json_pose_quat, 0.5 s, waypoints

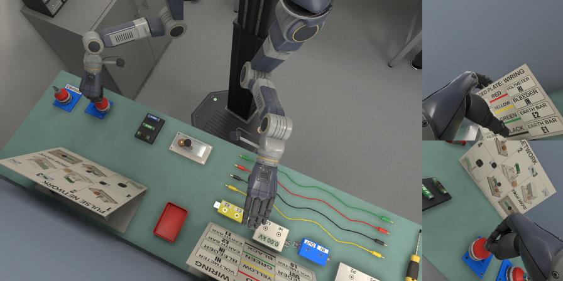R 481 -346 118, 6 -13 -99, 90 43 0, 0, tips 15 39 124, 17 49 125, 6 43 69, -10 40 62, -21 39 55. L 506 381 323, 46 19 -87, -80 -33 -50, 96, tips 15 12 123, 21 -106 124, 4 -106 125, -13 -107 122, -28 -104 102. Base. Camera 655 374 1181, -26 -22 -94, -60 80 -2
{"right": {"position": [0.481, -0.346, 0.118], "rotation": [0.060, 0.533, 0.843, -0.039], "gripper": 0.000, "thumb": [0.015, 0.039, 0.124], "index": [0.017, 0.049, 0.125], "middle": [0.006, 0.043, 0.069], "ring": [-0.010, 0.040, 0.062], "little": [-0.021, 0.039, 0.055]}, "left": {"position": [0.506, 0.381, 0.323], "rotation": [0.215, -0.802, 0.538, -0.144], "gripper": 0.096, "thumb": [0.015, 0.012, 0.123], "index": [0.021, -0.106, 0.124], "middle": [0.004, -0.106, 0.125], "ring": [-0.013, -0.107, 0.122], "little": [-0.028, -0.104, 0.102]}, "base": [0.000, 0.000, 0.000]}

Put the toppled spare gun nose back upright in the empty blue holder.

{"right": {"position": [0.496, -0.382, 0.127], "rotation": [0.018, 0.534, 0.845, -0.011], "thumb": [0.015, 0.042, 0.123], "index": [0.018, 0.046, 0.124], "middle": [0.006, 0.045, 0.065], "ring": [-0.010, 0.042, 0.057], "little": [-0.021, 0.041, 0.052]}, "base": [0.000, 0.000, -0.001]}
